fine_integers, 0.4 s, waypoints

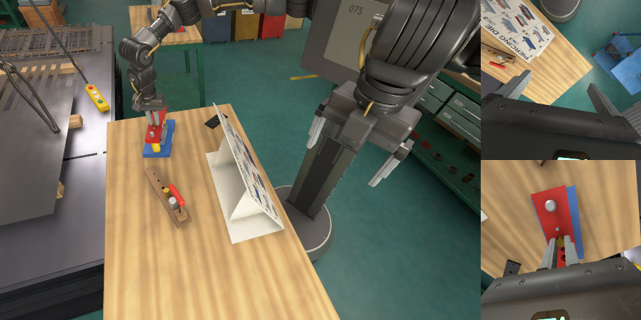R 491 -575 974, 0 0 -100, 72 -69 1, 15. L 510 132 1336, -1 0 -100, 0 100 0, 110. Base. Camera 844 169 1635, -52 -40 -76, -67 74 6
49124,-57461,97429,28858,12296,46,1465,51034,13160,133558,49,-31365,11,11000,0,0,0

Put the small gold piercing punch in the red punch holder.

49105,-57428,97156,28879,12309,48,940,51039,13167,133555,49,-31365,11,11000,3,0,-3
